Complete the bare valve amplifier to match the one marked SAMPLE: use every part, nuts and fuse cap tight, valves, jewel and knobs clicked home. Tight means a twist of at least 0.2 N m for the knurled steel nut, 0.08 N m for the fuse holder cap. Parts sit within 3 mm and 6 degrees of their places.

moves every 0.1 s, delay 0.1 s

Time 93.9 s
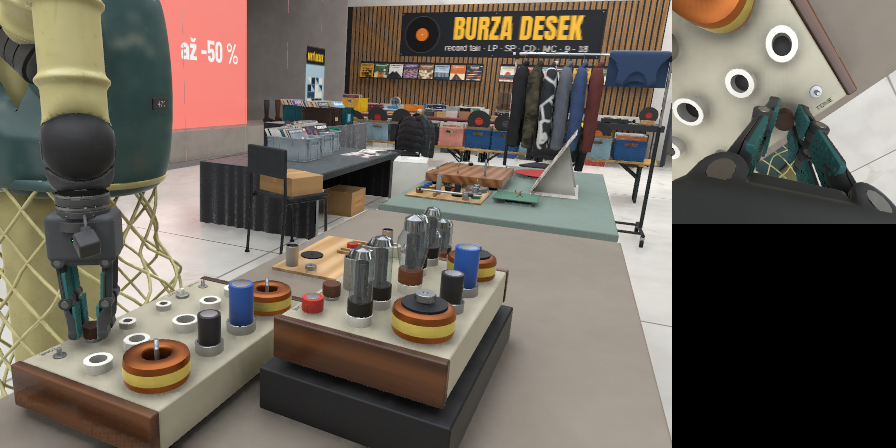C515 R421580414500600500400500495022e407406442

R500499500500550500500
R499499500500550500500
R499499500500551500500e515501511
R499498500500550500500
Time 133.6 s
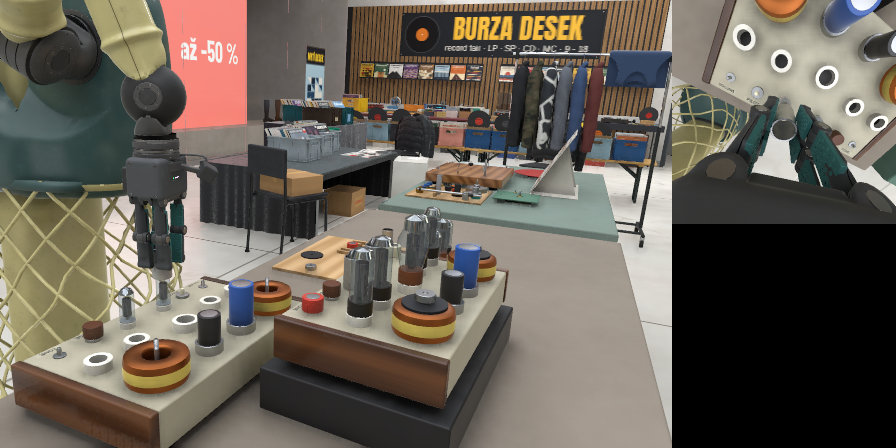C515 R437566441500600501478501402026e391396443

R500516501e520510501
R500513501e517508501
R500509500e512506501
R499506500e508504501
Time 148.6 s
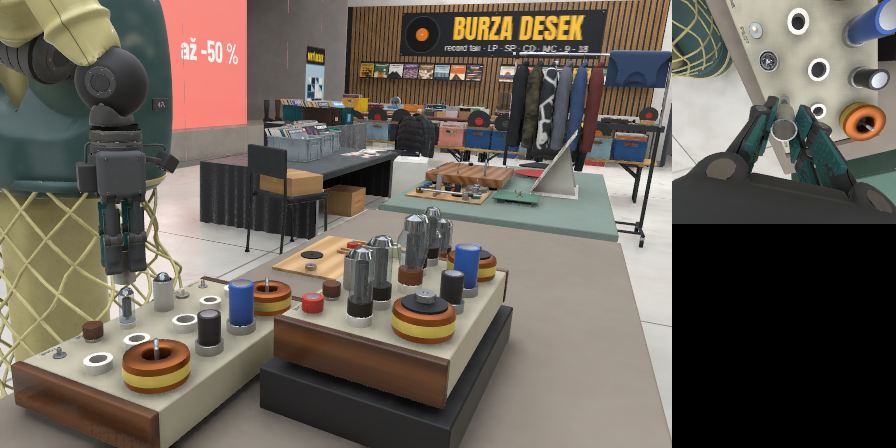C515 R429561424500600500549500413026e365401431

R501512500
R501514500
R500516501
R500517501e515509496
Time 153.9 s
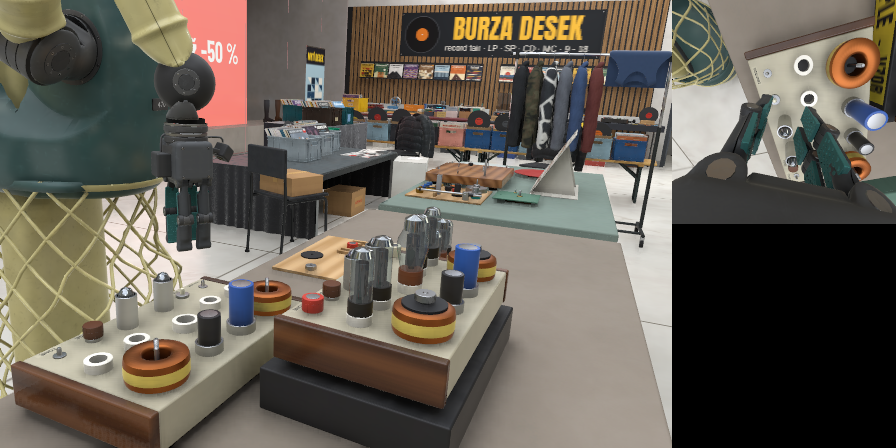C515 R446560453499600499556500417040e390395443

R526507547501496499500e543501526
R526507547501496499500e541502527
R526507547501496499504e540503529
R527507548501497500500e538504530
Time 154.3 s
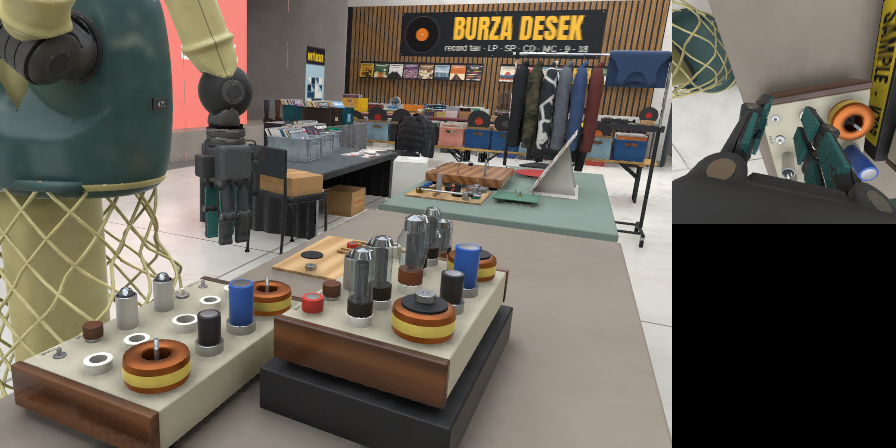C515 R457563472500600500561500421040e409395455

R527506548501497500500e536506530
R527506548500496499497e534506531
R526506547500496499500e531507531
R525507547501496500500e529509530
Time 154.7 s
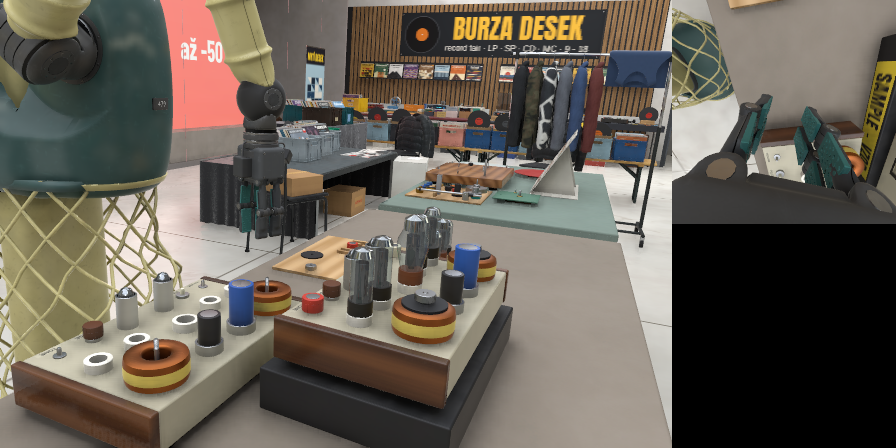C515 R469566493500600499565500424041e426397470

R525507547501496500500e528509529
R526506548501496499500e526510529
R526506548501497499500
R526506548501497499500
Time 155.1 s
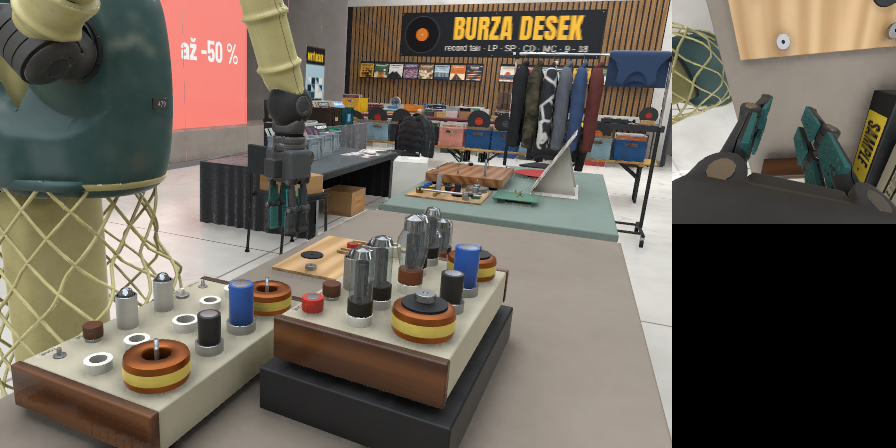C515 R481569513500600500569500428041e439401483

R526507548501496500500
R527507546500496500500
R527507546500496499500e521516524
R527506546501496499500e519516522
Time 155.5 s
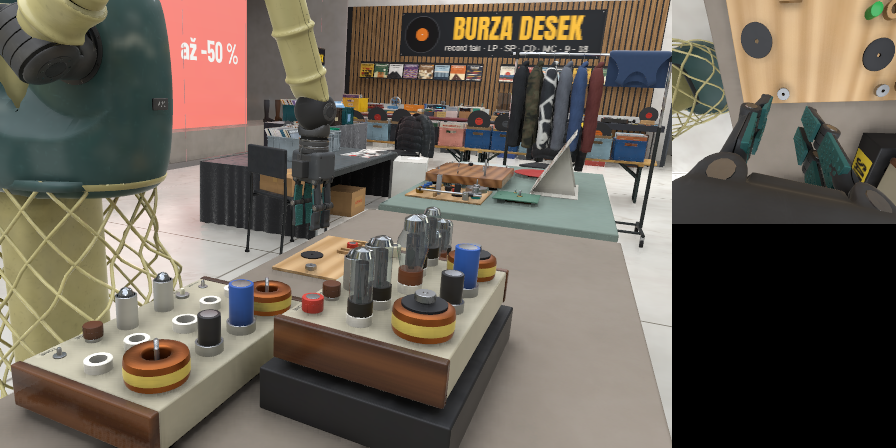C515 R493572533499600499573500432041e449406496

R527507547501496499500e519518524
R525507547500497500500
R525506548500497500500
R524507545501496499500
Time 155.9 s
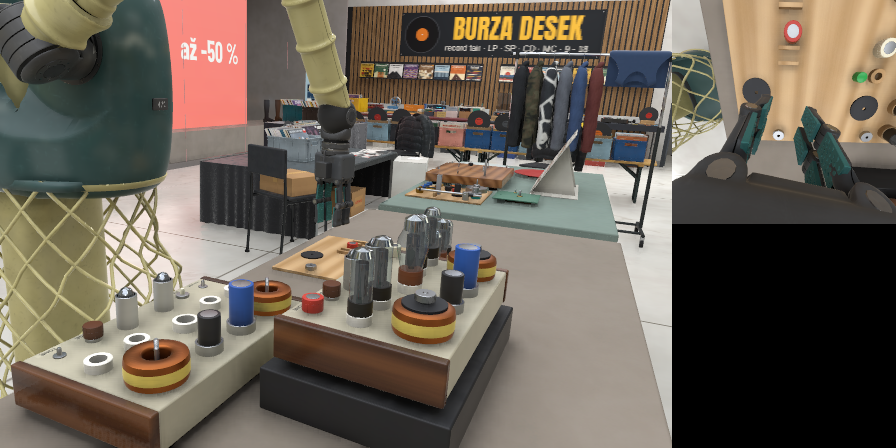C515 R504574553499600499577500436041e458414506

R522509541501496499500
R520512535
R516515528500498500500e514522517
R512517521
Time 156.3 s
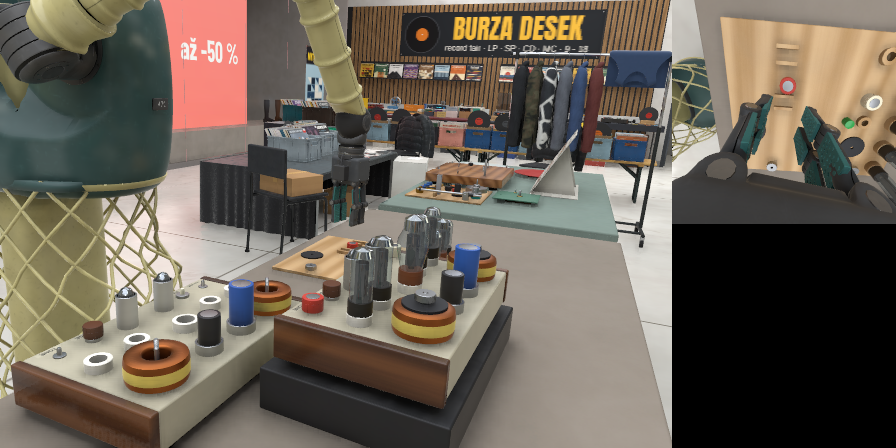C515 R514579569499600500579500439041e465423517

R508517513501499499500
R504513507
R501509503
R500505501
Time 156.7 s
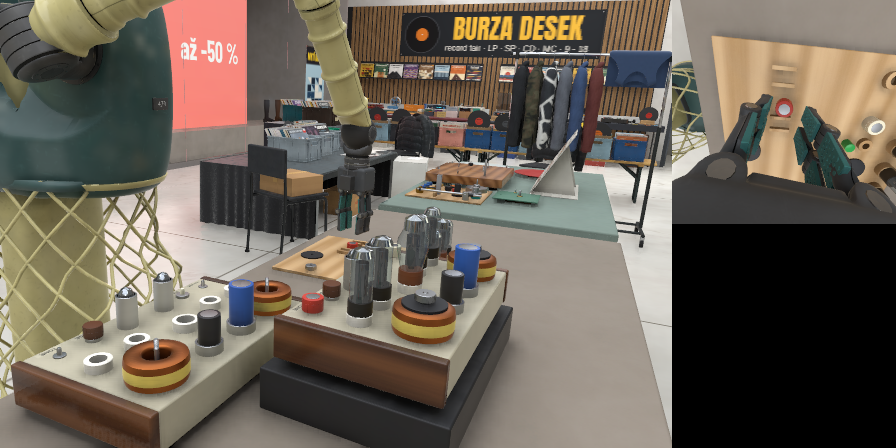C515 R517585574500600500580500440041e469430521

hold
hold
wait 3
R500500499
hold
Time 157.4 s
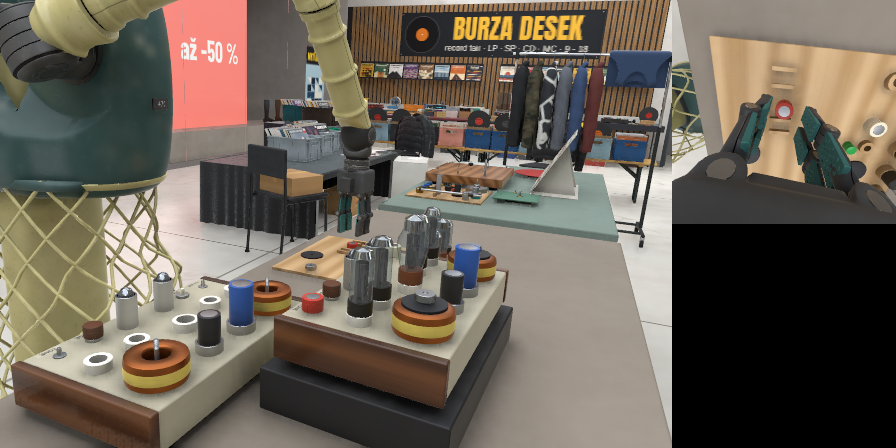C515 R517586575500600500580500440041e470431522

hold
hold
R500505501
R500510501
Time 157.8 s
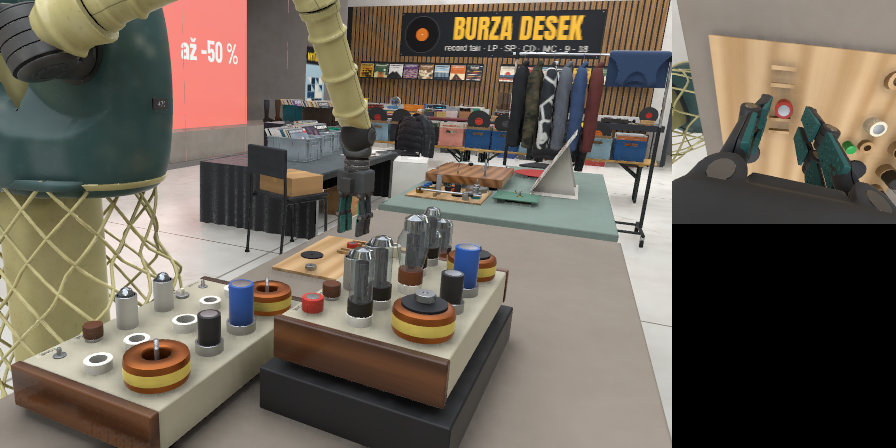C515 R517586574500600500580500440041e470431522

R499514501
R500514500
R500512500
R499510500
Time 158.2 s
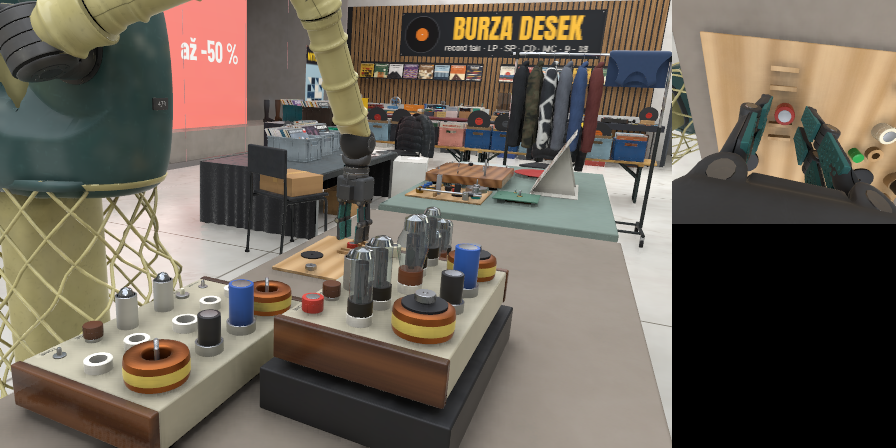C515 R517591575500600500580500440041e472435524

R499507500
R500504500
R500502500
hold
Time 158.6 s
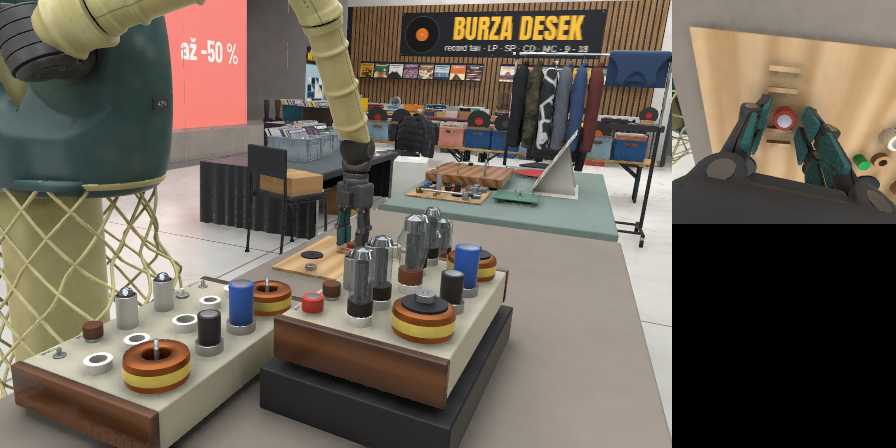C515 R517595575500600500580500440041e473437525

hold
R500499500500500500460
hold
hold
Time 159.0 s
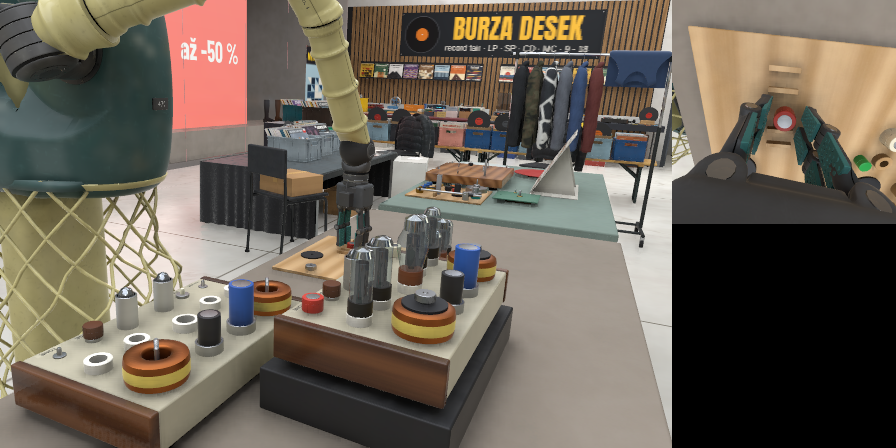C515 R517595574500600500580500440041e473437525

hold
hold
hold
R500494500
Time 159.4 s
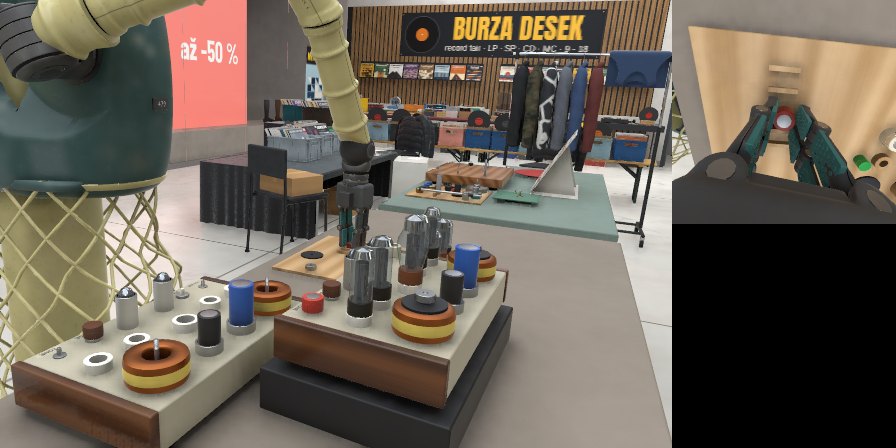C515 R517595574500600500580500440025e473437525

R499487500
R498479497e493485491
R496474493e491482486
R492471483500499500500e488476480
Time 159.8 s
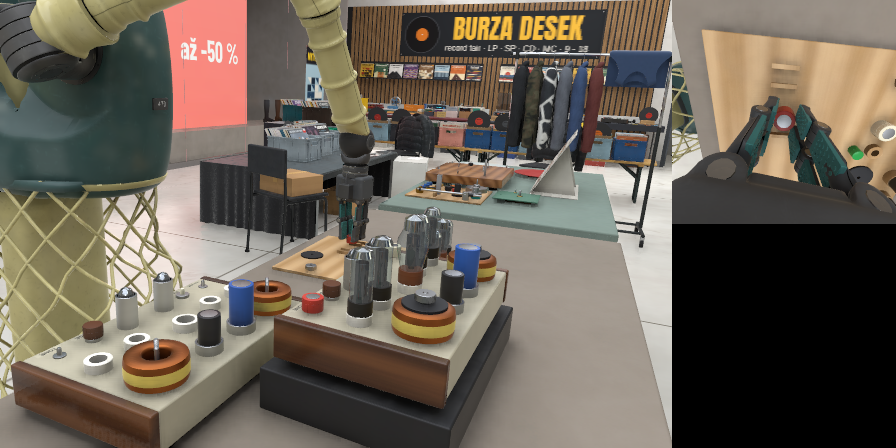C515 R516589574500600500580500440025e471433523

R486473474e485473475
R480478464500499501500e484474471
R475484457499498501500e483476469
R474489453
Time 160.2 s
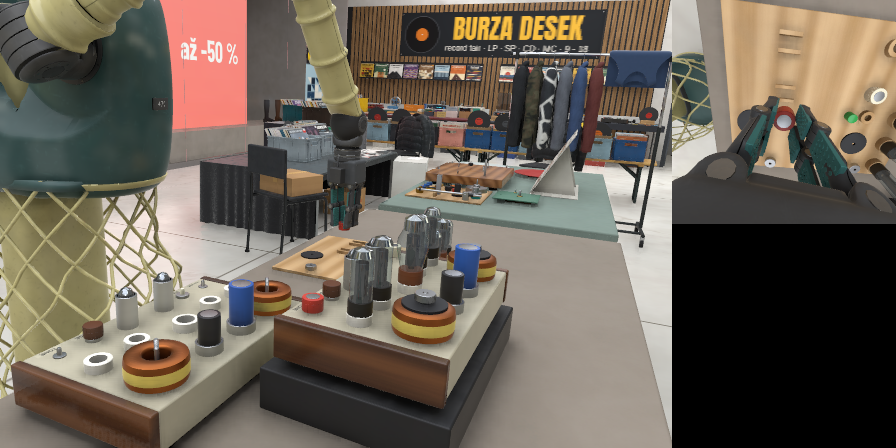C515 R509578561500600500581500442025e464422514

R474493452500499501500
R474493452500498501500
R474493452e481484468
R474493453499499500500e480485469
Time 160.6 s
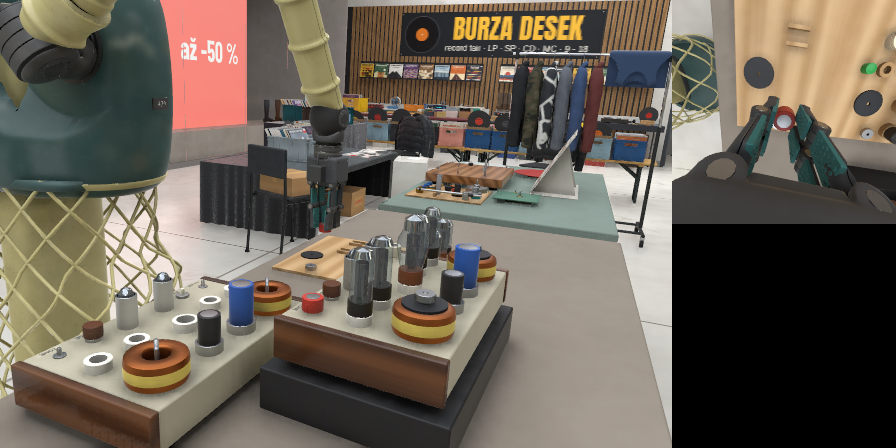C515 R497575541500600501583500444025e456413500

R473494452499499500500e479486469
R474494453500498500500e478487470
R475493453e476488467
R475493454499499501500e476490468
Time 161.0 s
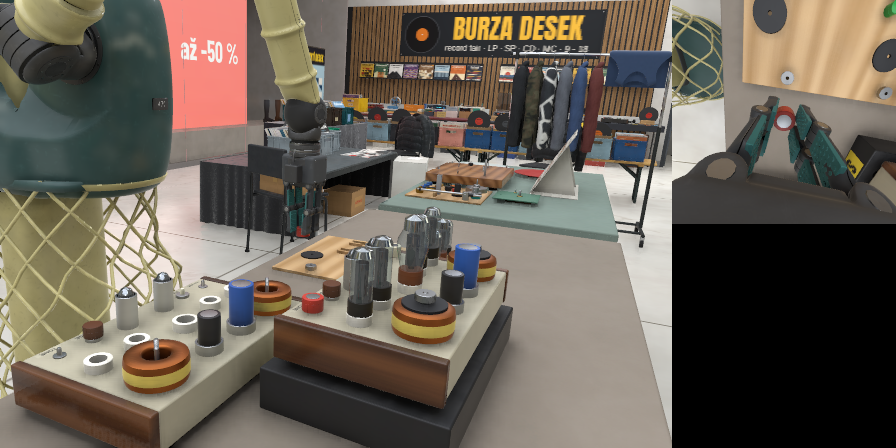C515 R486572521501600501584500446025e446407487

R474494454499498501500
R473494453
R474493453499499500500
R474493454499498500500e467494464
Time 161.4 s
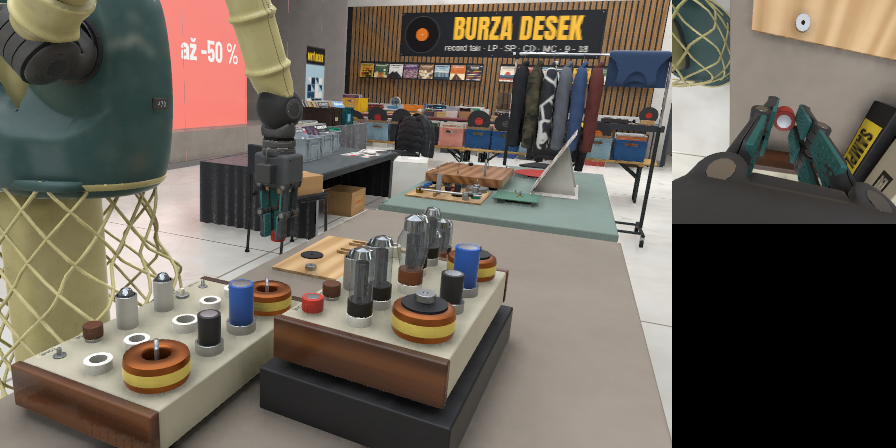C515 R474569501500600501585500447025e435403473

R474493453e463496460
R474493452500499501500e461497462
R474493452500499501500e459497464
R474493454499498500500e456498465
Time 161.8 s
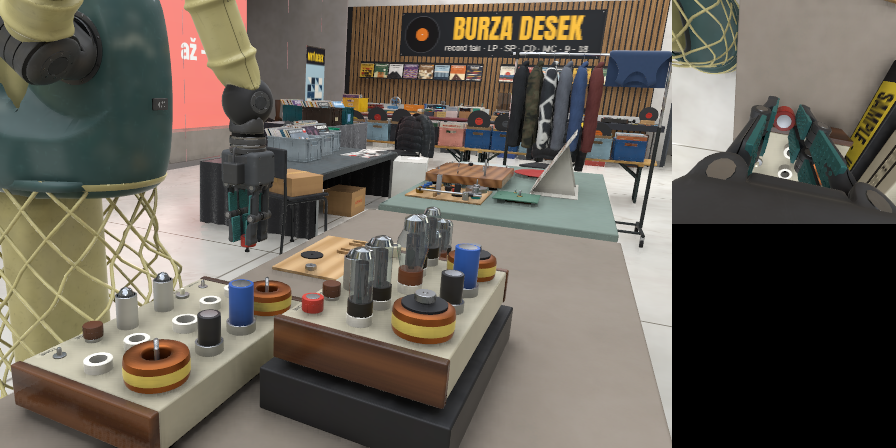C515 R462566480500600501586500449025e418400457

R474493454499498500500
R475493453
R475493453499499501500
R475493453499498501500e450504473
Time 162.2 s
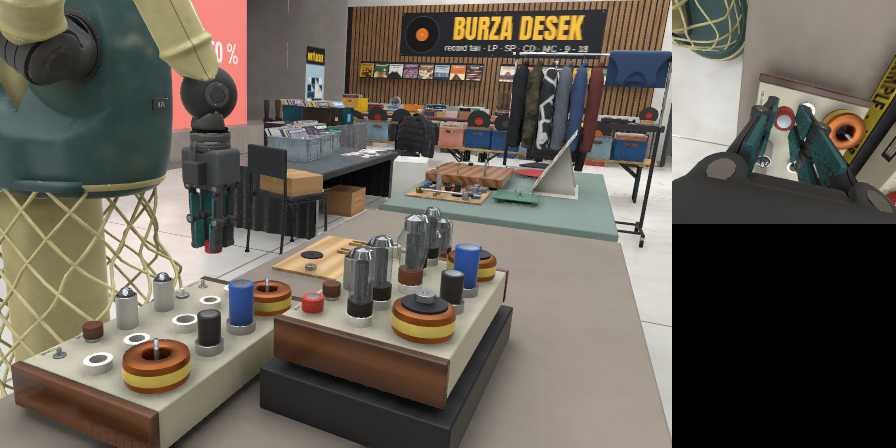C515 R450563460500600501587500451025e397401441

R475493453e448505475
R474493452499499500500e448506478
R474493451499498500500e450506482
R475493452e453506486
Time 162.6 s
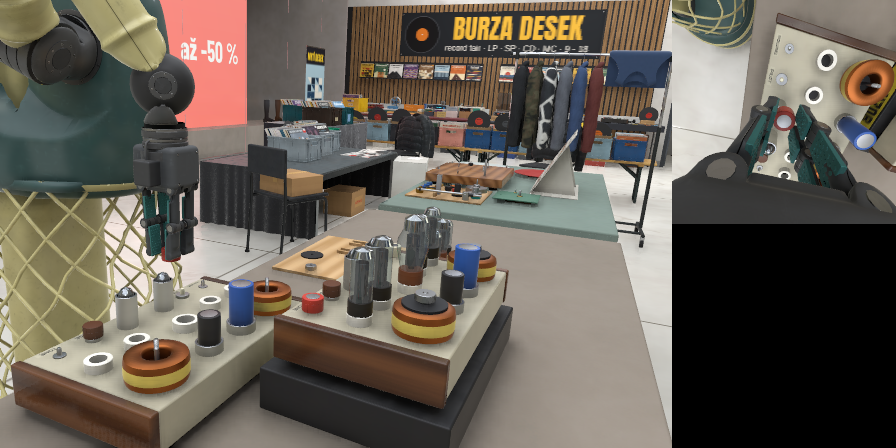C515 R438561440501600501589500454025e373403430

R475493453499499501500e464500495
R474493453499498501500e482489508
R475493454e496483514
R477497456e504486513
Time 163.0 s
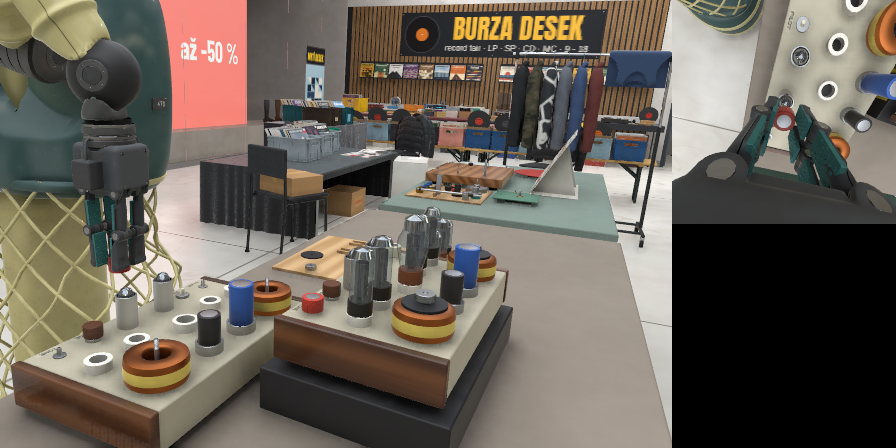C515 R426558420501600501590500456025e357404428

R479504460499499501500e512491508
R483514466e515501500
R487521474499499500500e512509493
R492525486e511514490
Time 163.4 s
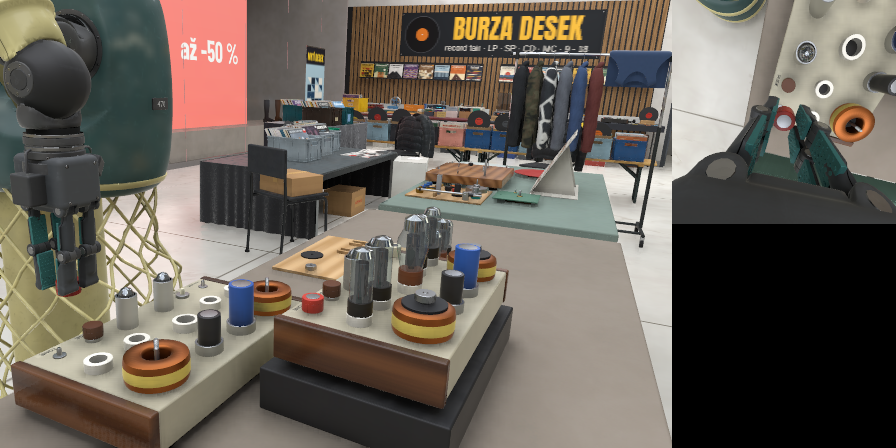C515 R418562404500600501590501457025e359401430

R496524494e514514490
R499521499e515512492
R501517501e512510494
R500512501e509507496
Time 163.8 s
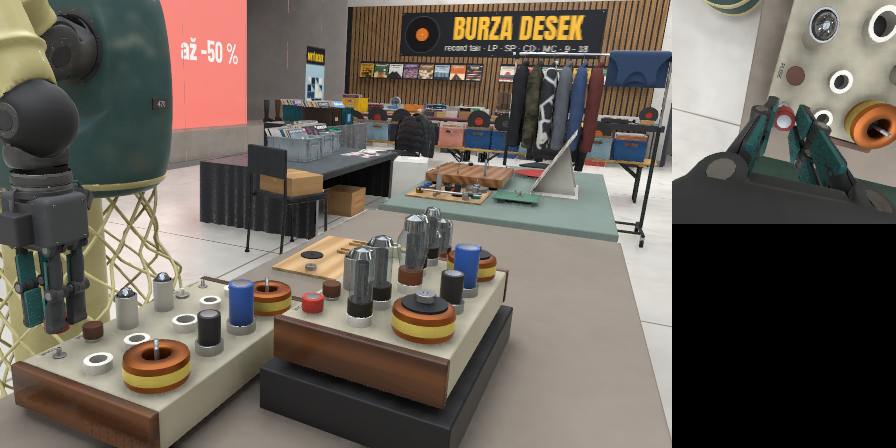C515 R416572402500600501591500458025e364407425

R500507500e505505497
R500503501e502503499
Re501501500
R500499501
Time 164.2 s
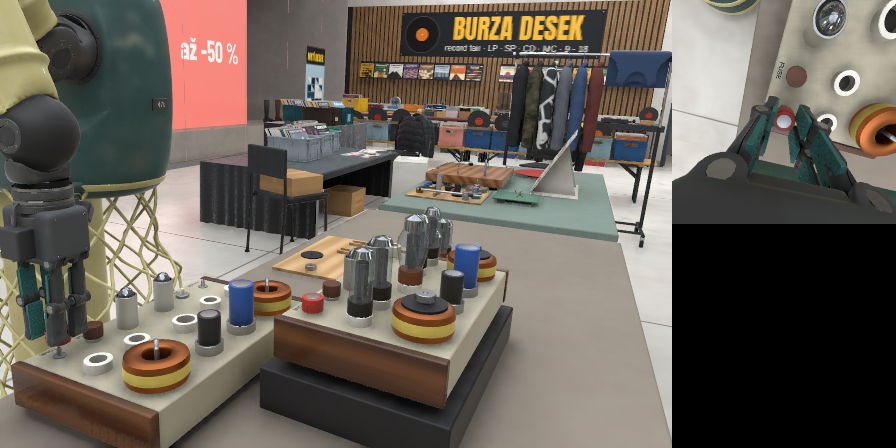C515 R416575402500600500591500458025e367410424

hold
hold
R500502501
R500505501
R499506501
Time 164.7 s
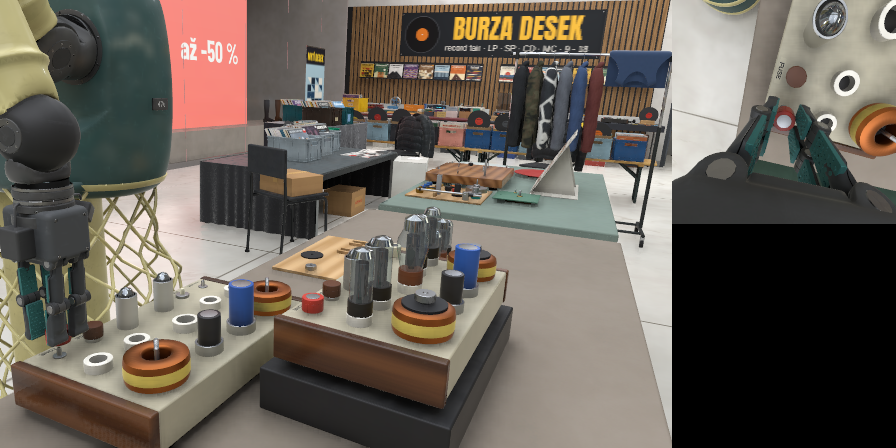C515 R416575402500600500591500458025e367410424

R499506501
hold
hold
R500499501
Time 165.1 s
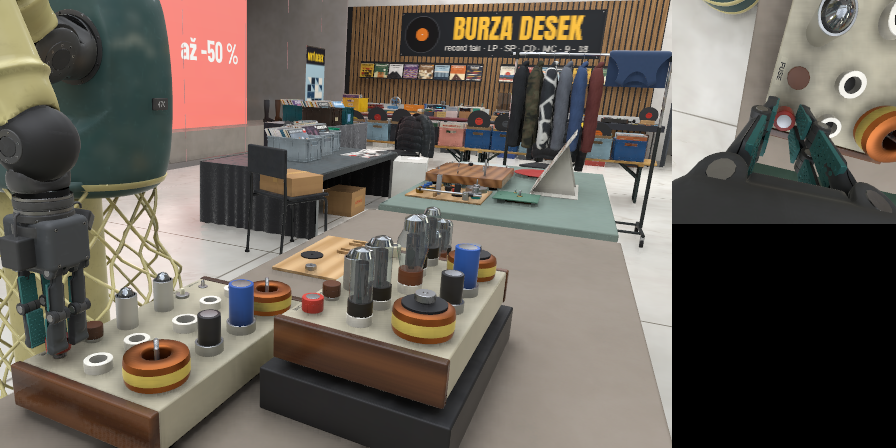C515 R416578402500600500591500458025e368412423

hold
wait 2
R500502500
R500505500
R500507501
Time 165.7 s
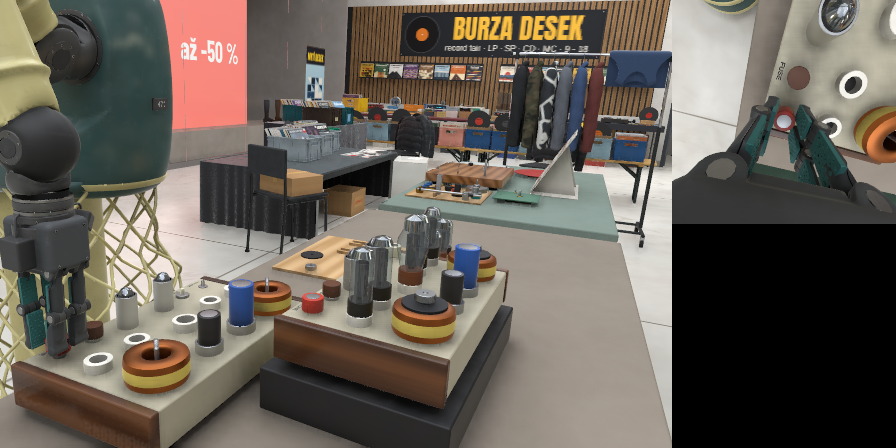C515 R416579402500600500591500458025e369412423

R500507501
hold
R500504500
R500503500
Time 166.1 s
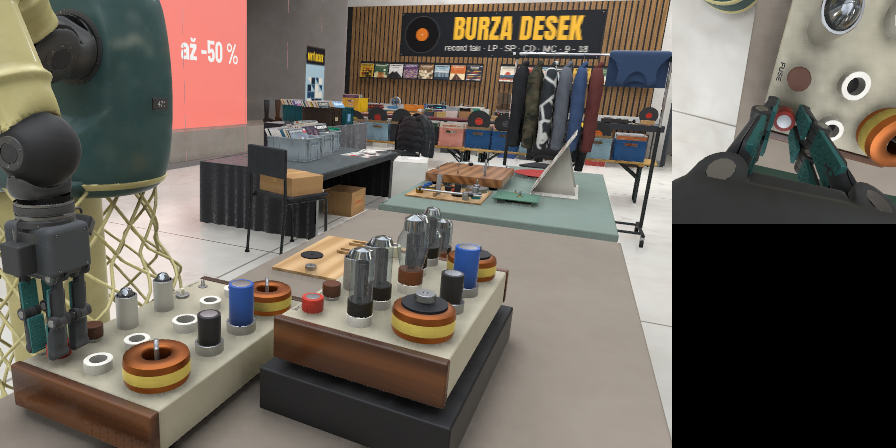C515 R416580402500600500591500458025e370413422

R500501500
R500500500
R500499500
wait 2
R500499500499500500514
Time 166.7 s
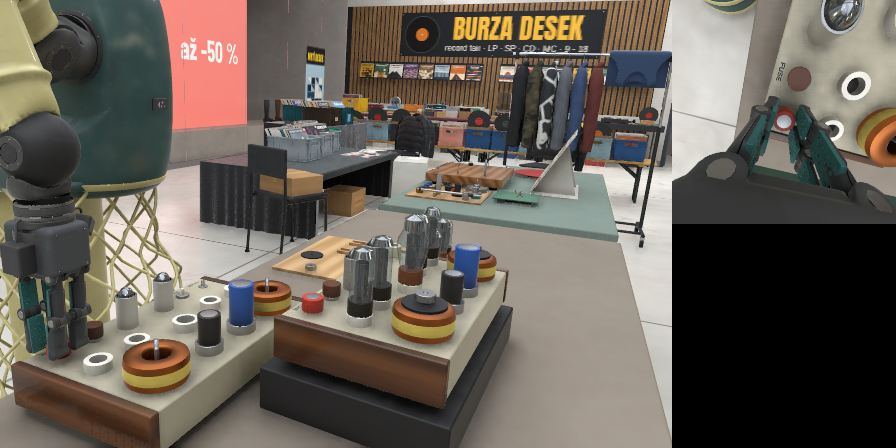C515 R416580402500600501591500458025e369413422

hold
hold
hold
hold
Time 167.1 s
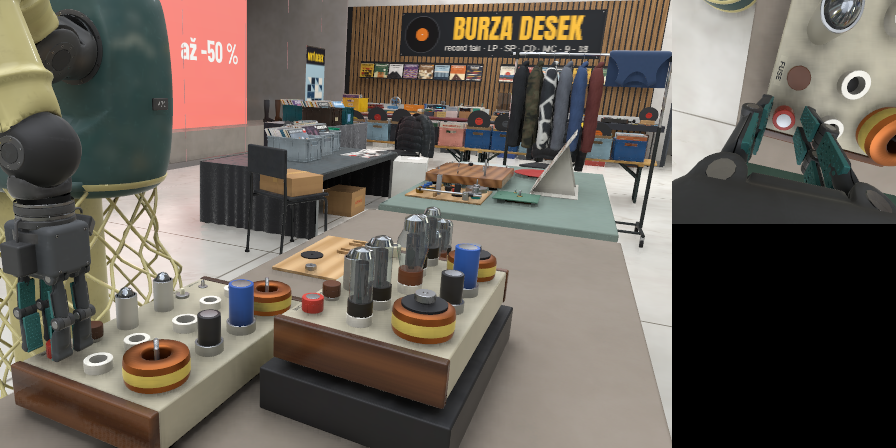C515 R416580402500600500591500458039e370412423

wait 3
R500499501
hold
hold
R500493501
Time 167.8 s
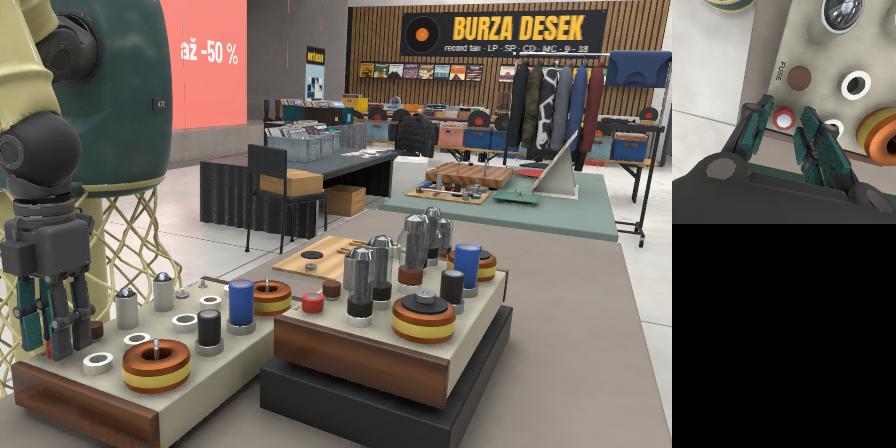C515 R416580402500600500591500458039e371412423

R500485501
R500477502
R501472503
R507468509
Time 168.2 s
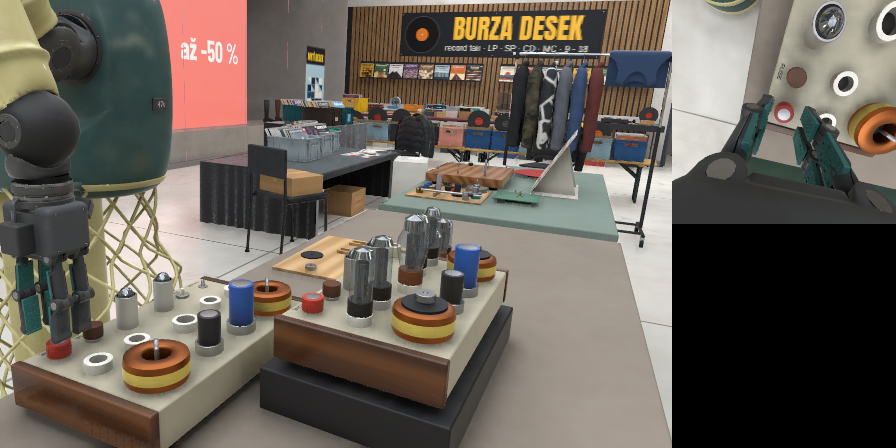C515 R416573402500600500591500458039e367408425

R515467518e491480515
R524475530e507482516
R530486537501499500500e526486517
R534497541e539491517
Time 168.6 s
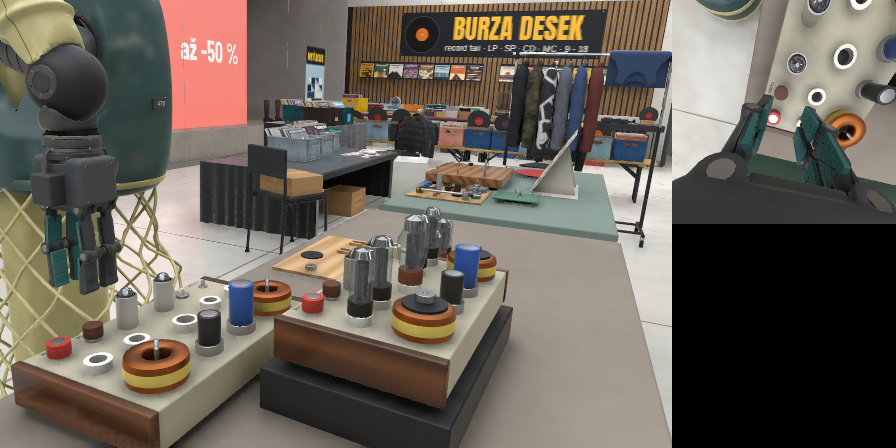C515 R423561411500600500591500458039e365400432

R537503541500499500500e543496516
R536506542500499500500
R535505542
R535505543
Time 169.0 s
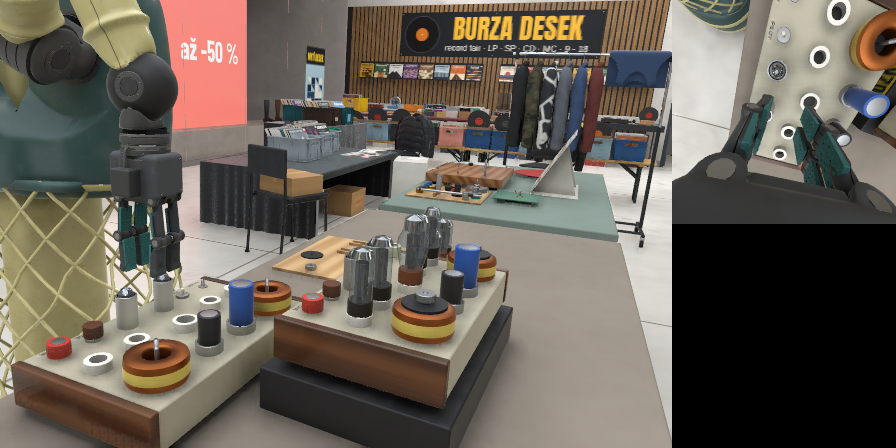C515 R439562428499600500591500459039e384397440

R535505543501499499504
R535505543
R535505542500499500500
R535505542500499500500
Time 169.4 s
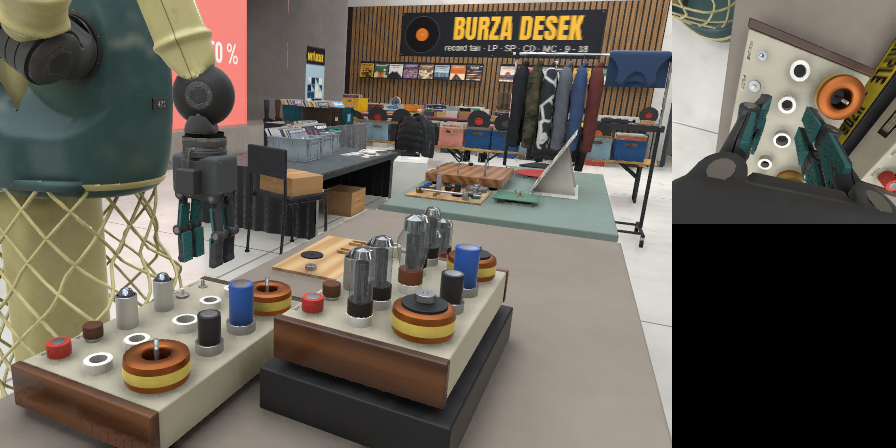C515 R455564446500600500592500460043e404396449

R535505542
R535504541501499499500
R536505541
R536505542501499499503
